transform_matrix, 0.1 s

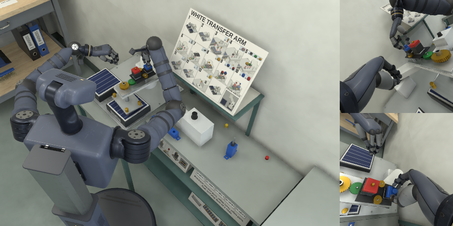R 641 -103 1025, 0 0 -100, 84 54 0, 23, tips 15 28 124, 24 66 126, 6 66 125, -10 40 66, -22 39 60. L 653 82 987, 20 -48 -85, -31 79 -52, 0, tips 11 -40 124, 23 -48 125, 6 -51 125, -10 -41 61, -22 -40 55. Base. Camera -496 -497 2101, 61 15 -78, 22 -98 -2
right matrix: -0.545 0.838 -0.001 0.641 0.838 0.545 -0.002 -0.103 -0.001 -0.002 -1.000 1.025; gripper: 0.023; thumb: 0.015 0.028 0.124; index: 0.024 0.066 0.126; middle: 0.006 0.066 0.125; ring: -0.010 0.040 0.066; little: -0.022 0.039 0.060
left matrix: -0.929 -0.315 0.196 0.653 -0.371 0.795 -0.480 0.082 -0.005 -0.519 -0.855 0.987; gripper: 0.000; thumb: 0.011 -0.040 0.124; index: 0.023 -0.048 0.125; middle: 0.006 -0.051 0.125; ring: -0.010 -0.041 0.061; little: -0.022 -0.040 0.055
base: 0.000 0.000 0.000

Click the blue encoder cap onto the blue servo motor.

right matrix: -0.545 0.839 -0.001 0.641 0.839 0.545 -0.002 -0.103 -0.001 -0.002 -1.000 1.025; gripper: 0.017; thumb: 0.015 0.033 0.124; index: 0.024 0.061 0.126; middle: 0.006 0.062 0.125
left matrix: -0.929 -0.315 0.197 0.653 -0.371 0.795 -0.480 0.082 -0.005 -0.519 -0.855 0.987; thumb: 0.011 -0.043 0.123; index: 0.023 -0.049 0.125; middle: 0.006 -0.049 0.124; ring: -0.010 -0.040 0.061; little: -0.021 -0.040 0.055
